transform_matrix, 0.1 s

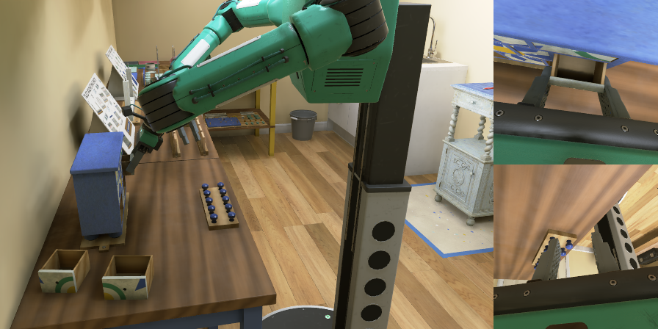R 424 -317 133, -34 37 -86, -73 -69 -1, 41. L 595 -114 130, 54 8 -84, 15 -99 0, 58. Base. Camera 343 1092 625, -7 -92 -39, -100 7 1
right matrix: 0.597 -0.726 -0.342 0.424 -0.625 -0.688 0.369 -0.317 -0.503 -0.007 -0.864 0.133; gripper: 0.041
left matrix: 0.828 0.146 0.541 0.595 0.123 -0.989 0.080 -0.114 0.547 0.000 -0.837 0.130; gripper: 0.058
base: 0.000 0.000 0.000

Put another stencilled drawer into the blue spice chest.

right matrix: 0.597 -0.726 -0.342 0.424 -0.625 -0.688 0.368 -0.317 -0.503 -0.005 -0.864 0.133
left matrix: 0.828 0.147 0.542 0.598 0.122 -0.989 0.081 -0.113 0.548 0.000 -0.837 0.129; gripper: 0.048
